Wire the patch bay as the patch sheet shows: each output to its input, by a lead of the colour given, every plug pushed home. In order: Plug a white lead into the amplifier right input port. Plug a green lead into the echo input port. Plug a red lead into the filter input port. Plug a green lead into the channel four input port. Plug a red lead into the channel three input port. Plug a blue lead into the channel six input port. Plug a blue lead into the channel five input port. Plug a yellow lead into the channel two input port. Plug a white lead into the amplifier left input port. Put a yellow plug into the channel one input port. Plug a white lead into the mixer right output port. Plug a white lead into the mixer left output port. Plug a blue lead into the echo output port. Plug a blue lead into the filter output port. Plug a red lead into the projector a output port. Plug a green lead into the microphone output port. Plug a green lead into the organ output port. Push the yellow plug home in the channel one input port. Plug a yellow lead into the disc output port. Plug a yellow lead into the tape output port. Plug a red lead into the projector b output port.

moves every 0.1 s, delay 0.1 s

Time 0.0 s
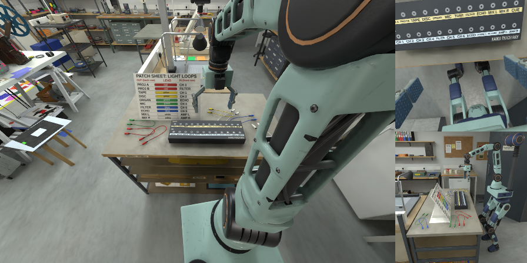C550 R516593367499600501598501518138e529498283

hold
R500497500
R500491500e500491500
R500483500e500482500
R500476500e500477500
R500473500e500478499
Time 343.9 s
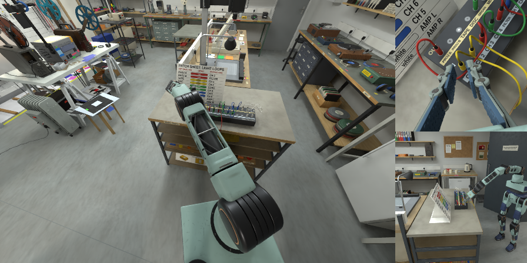C550 R498653452552576539560500420021e492570347

R474469481
R473470481
R482481487
hold
hold
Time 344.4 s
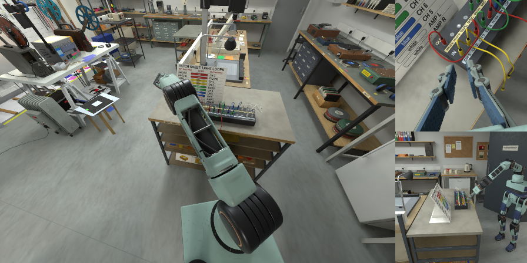C550 R488642444552576539560500420021e487559341

R500500501
R499500498500499500514
R499503487500494500500
R498505474499488501500e503454481
R497505466499485502500
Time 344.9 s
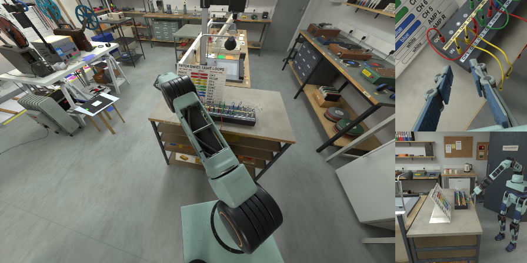C550 R488643439548577543567500426036e487550337

R498508460498483502500
R499512453497480501500
R501517448497478501500
R504524451496479502500
R507529460496483501500
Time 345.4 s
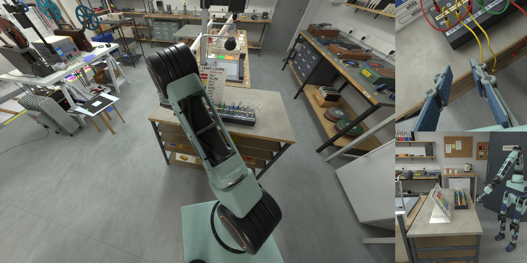C549 R487651415526580555590500456036e486529321

R509529474497489500500
R510529481498492500500
R512529484498494500500
R514531486498495500500
R515531491499496500500e447558480
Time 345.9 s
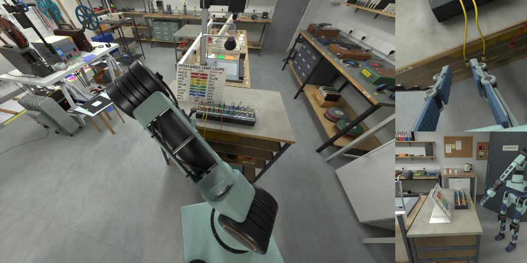C550 R493667403517582555596499472036e463543310

R514531494500497500500e466553491
R520539495500496500500e475559499
R522546497500495500500e479568502
R523549499500496500500e487569505
R520547501500497500500
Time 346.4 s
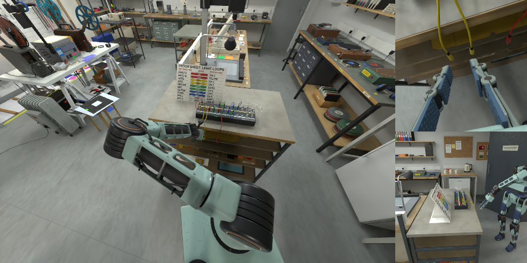C550 R504689401513583555598499479036e450576309

R516541506500498500500
R511536511500498500500
R505522509e505524507
R502508503e502511502
hold
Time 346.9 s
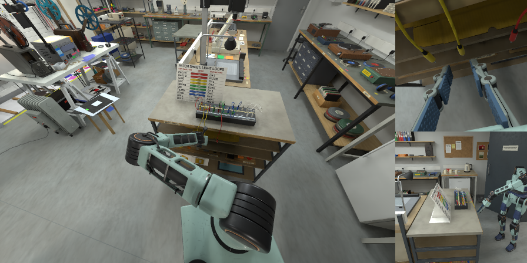C550 R509704405511583555598499481035e453593314

hold
R504503506500500500488
R508505512
R508505514501500500500
R506503512
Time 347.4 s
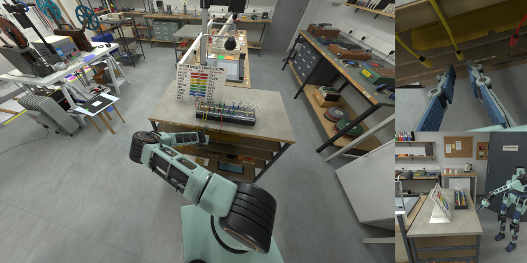C550 R511705409511582556598499481023e455594318

R504501511
R503500510
R501500506
hold
hold
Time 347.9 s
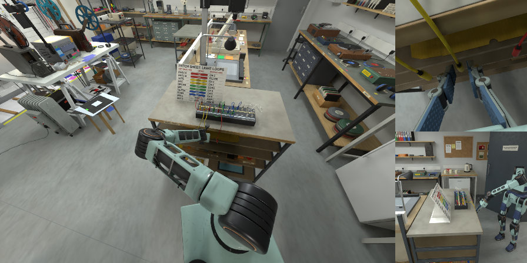C550 R512705413511582556598500482023e458594321

R500500500500500500476
hold
hold
hold
hold
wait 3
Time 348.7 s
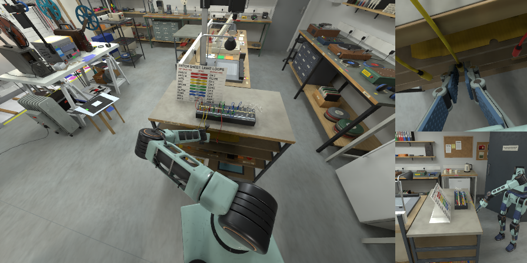C550 R512706413511582556598500482011e458594321

hold
hold
hold
hold
R499480496504500499500e489497485
R498460493507500499500e481489474
